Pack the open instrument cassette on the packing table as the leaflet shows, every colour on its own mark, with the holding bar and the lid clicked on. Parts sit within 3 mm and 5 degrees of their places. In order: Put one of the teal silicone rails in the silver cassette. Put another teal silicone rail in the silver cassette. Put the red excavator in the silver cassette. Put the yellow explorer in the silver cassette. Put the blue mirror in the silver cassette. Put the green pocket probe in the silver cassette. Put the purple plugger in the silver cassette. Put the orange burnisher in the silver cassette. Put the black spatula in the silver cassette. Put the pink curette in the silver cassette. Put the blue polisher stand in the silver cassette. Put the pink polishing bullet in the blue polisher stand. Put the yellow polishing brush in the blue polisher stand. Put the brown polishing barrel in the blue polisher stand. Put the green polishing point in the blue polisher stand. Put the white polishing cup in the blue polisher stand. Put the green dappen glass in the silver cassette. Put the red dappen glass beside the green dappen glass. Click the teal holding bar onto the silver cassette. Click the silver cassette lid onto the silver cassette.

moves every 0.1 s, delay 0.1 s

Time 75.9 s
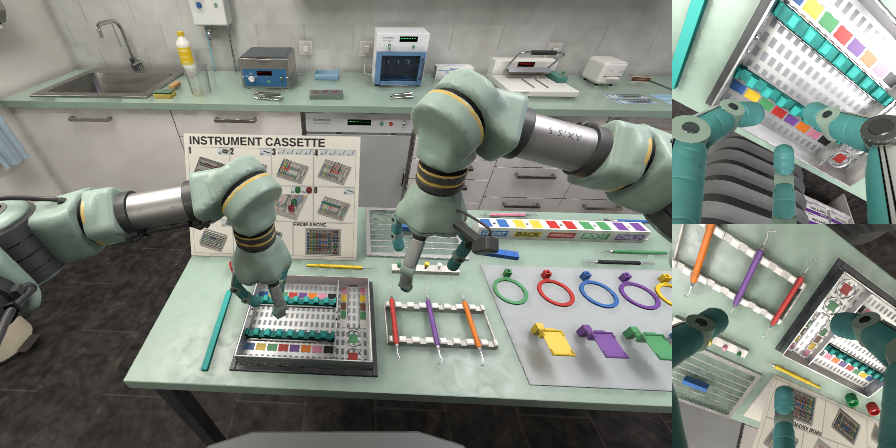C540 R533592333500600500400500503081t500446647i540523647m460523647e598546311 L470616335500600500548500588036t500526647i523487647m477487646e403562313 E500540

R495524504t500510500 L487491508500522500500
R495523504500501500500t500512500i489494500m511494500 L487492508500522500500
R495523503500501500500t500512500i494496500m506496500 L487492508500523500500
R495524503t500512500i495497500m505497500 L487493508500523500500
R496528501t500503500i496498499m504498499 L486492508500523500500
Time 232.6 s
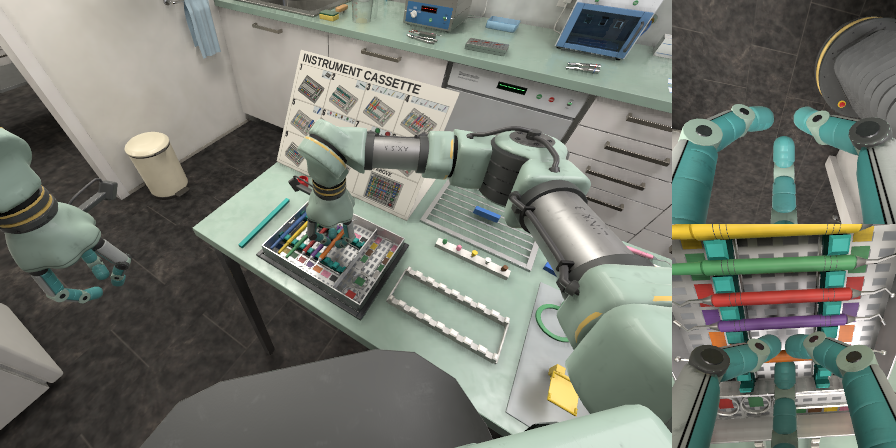C549 R498633353502600503591497541009t500489647i510504645m487509648e565569333 L410606311501600500599499516020t500518646i516491647m485491647e363544258 E489549

hold
hold
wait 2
R500499500
hold
R500498500
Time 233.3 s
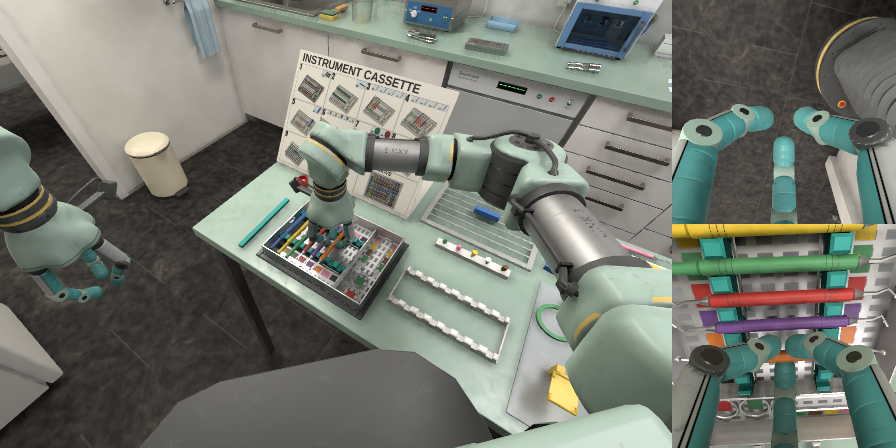C549 R499633353502600503591497541009t500489647i510504645m487509648e565570333 L410605311501600500599499516020t500518646i516491647m485491647e363544258 E489549

hold
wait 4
R501499500
R502499500
hold
hold
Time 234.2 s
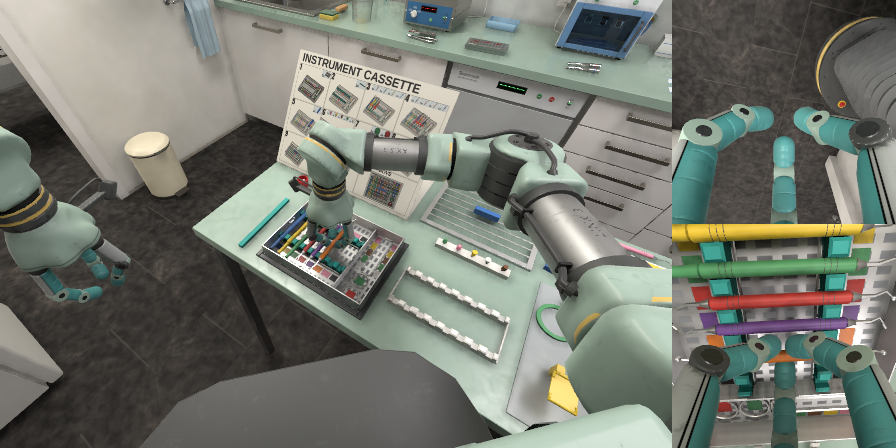C549 R498633354502600503591497541009t500489647i510504645m487509648e565570333 L410605311501600500599499516020t500518646i516491647m485491647e363544258 E489549

Rt500501499i498501499m504497498
Rt500499500i499500500m501500500
Rt500498500i501501500m499501500
Rt500497500i503502500m498501500
Rt500496500i504502500m497502499
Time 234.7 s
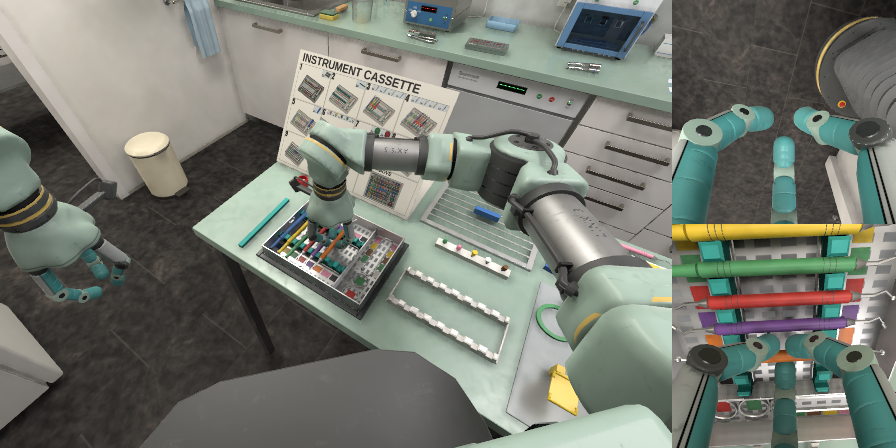C549 R498633354502600503591497541012t500487647i510505645m485510648e565570333 L410605311501600500599499516020t500518646i516491647m485491647e363544258 E489549

Rt500495500i505503500m497501499
Ri504503501m499500499
hold
hold
Ri501501501
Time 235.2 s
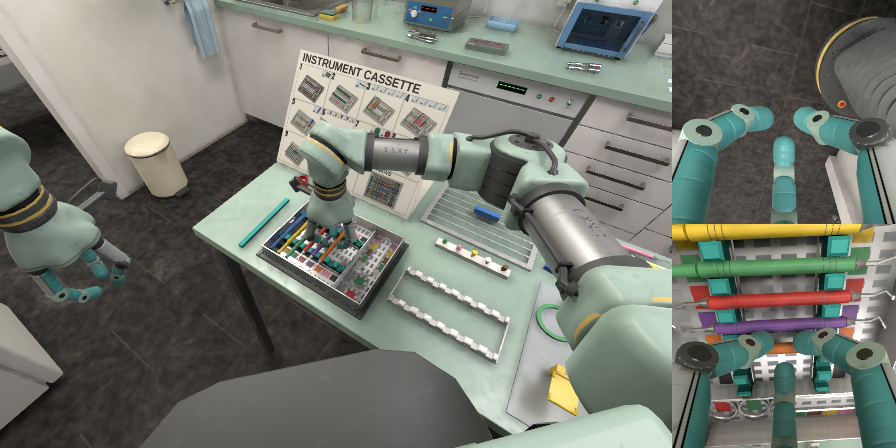C549 R498633354502600503591497541021t500482646i516509646m483510647e565570333 L410605311501600500599499516020t500518646i516491647m485491647e363544258 E489549

Rm500499500
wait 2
R501490499
R501480498500500501500
R505466498499500502500
R513459495497501503500
R530463491498506502500
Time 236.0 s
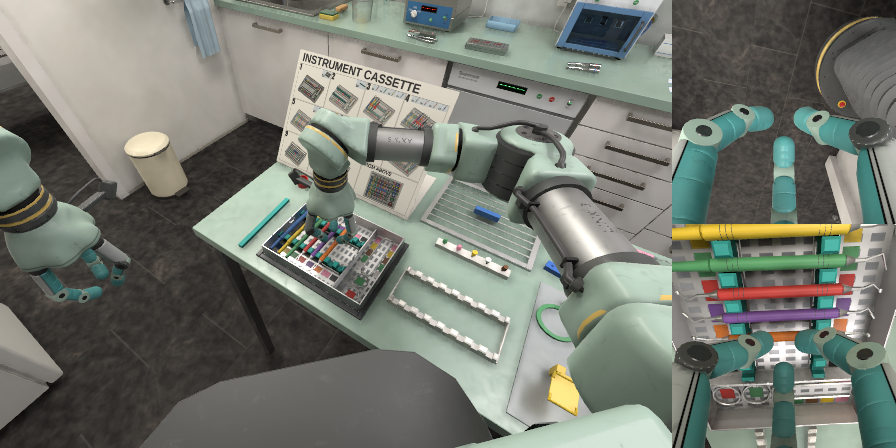C549 R499627353501600503591498541021t500482646i516509647m483510647e566567333 L410605311501600500599499516020t500518646i516491647m485491647e363544257 E489549

R547473485498511501500
R559486480499514500500
R563494478499515500500e558504480
R562498477500515500500
R561500478500516500500
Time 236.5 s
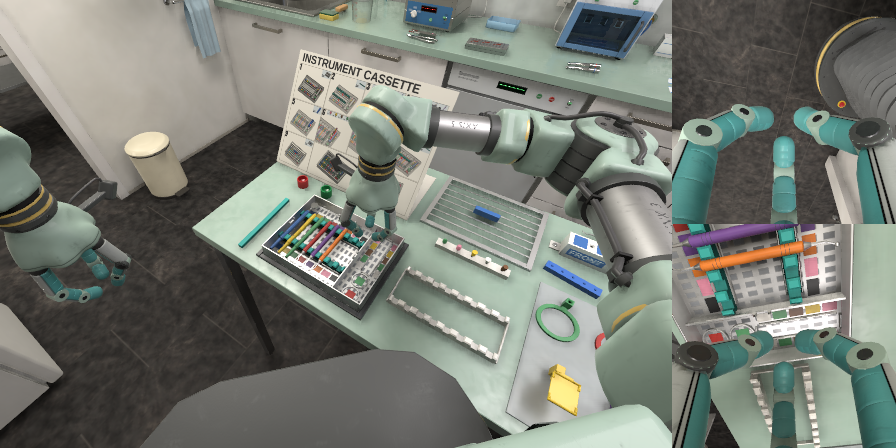C549 R516618348500600501596500528021t500482646i516509647m483509647e585562329 L410605311501600500599499516020t500518646i516491647m485491647e363544258 E489549

R561500478500515500500
R561501479499515500500
R562501479499515500500
R563502480499515500500
R564501479500515500500
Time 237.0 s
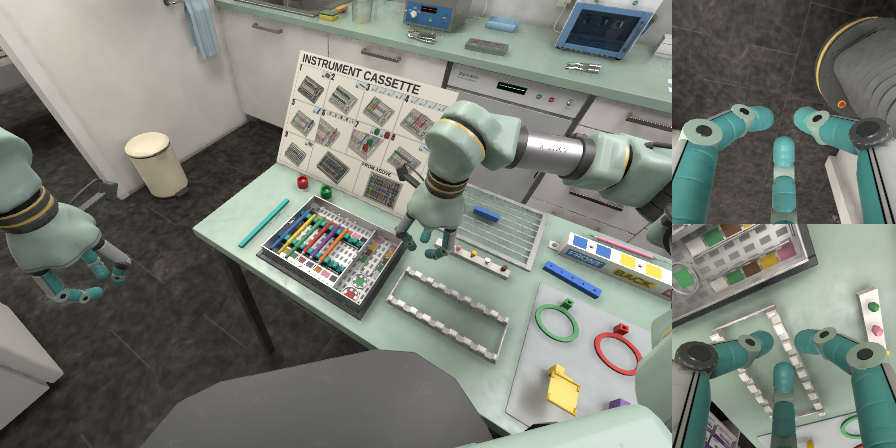C549 R542619339499600501600501505021t500482646i516509647m483509647e609563316 L410606311501600500599499516020t500518646i516491647m485491647e363544258 E489549

R565500478500515500500
R563500477500515499500
R561501478500515499500
R560501479499515499500
R562500479500515500500
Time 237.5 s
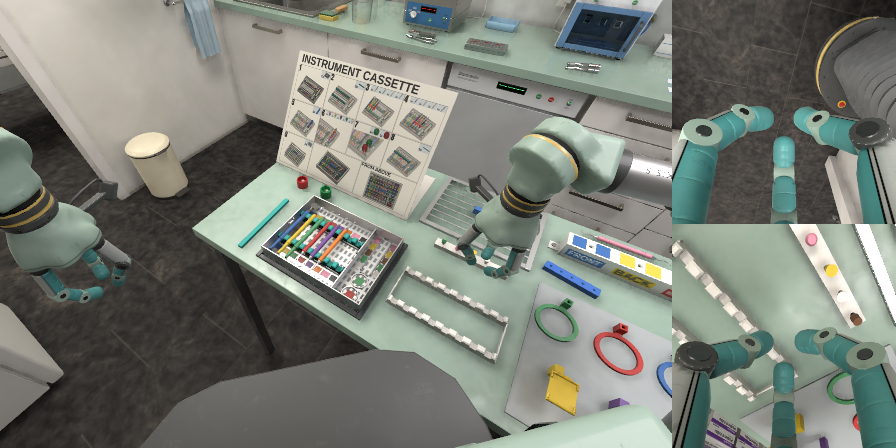C549 R571620330500600501598500481021t500482646i516509647m483509647e629561294 L410606311501600500599499516020t500518646i516491647m485491647e363544258 E489549

R563498479500515500500
R564497478500515500500
R563497478500515500500
R563499478500516500500
R562499479500515500500
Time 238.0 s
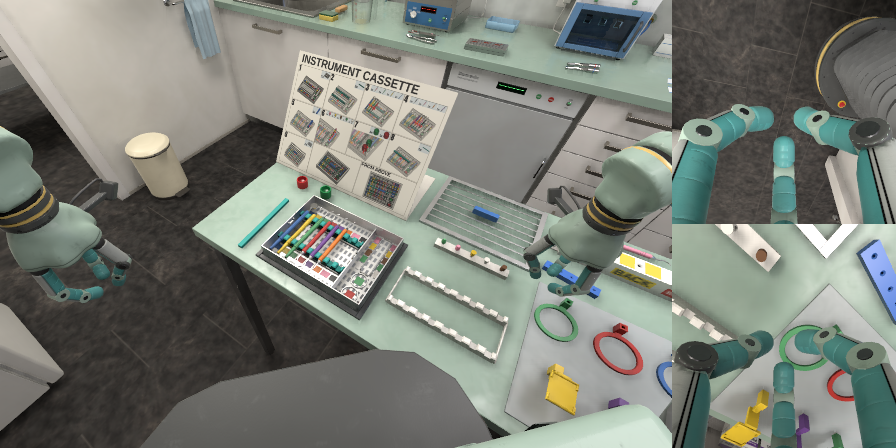C549 R598620322500600501592501460021t500482646i516509647m483509647e641553268 L410606311501600500599499516020t500518646i516491647m485491647e363544258 E489549

R562498480500515500500
R561497480500515500500
R560497479500515499500
R561497478500515499500e500490467
R562497477500515499500
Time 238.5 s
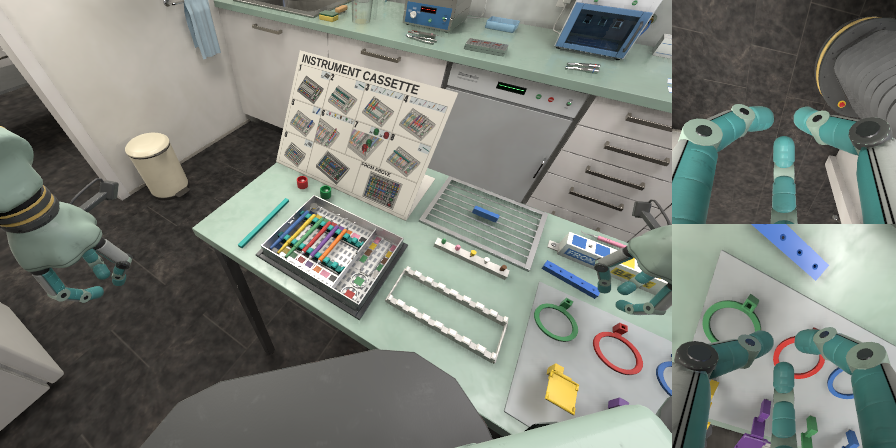C549 R624619313500600501580501440021t500482646i516509647m483509647e644545248 L410606311501600500599499516020t500518646i516491647m485491647e363544258 E489549

R562497476500515500500
R561497476500515500500
R559497475500515500500e498496481
R559496476500515499500
R561496475500516499500
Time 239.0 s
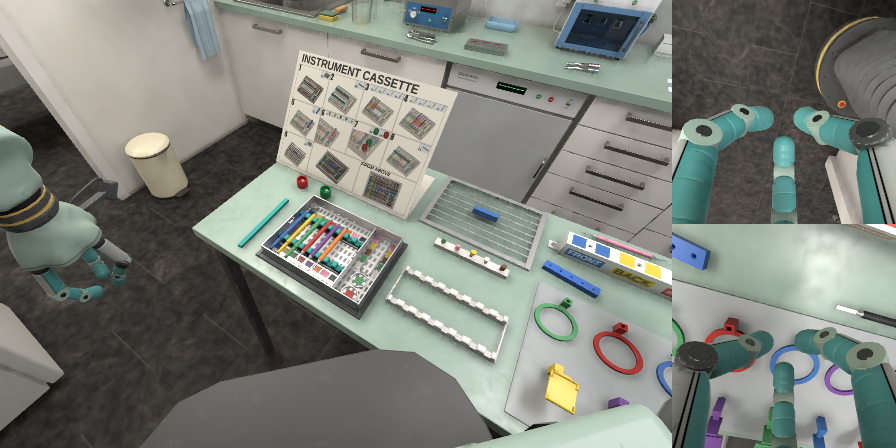C549 R650619304500600501565501424021t500482646i516509647m483509647e643541237 L410606312501600500599499516020t500518646i516491647m485491647e363544258 E489549

R563498476500515499500
R563507477500514500500e501507503
R557517479500512500500
R543528483500509500500
R528533487500506499500
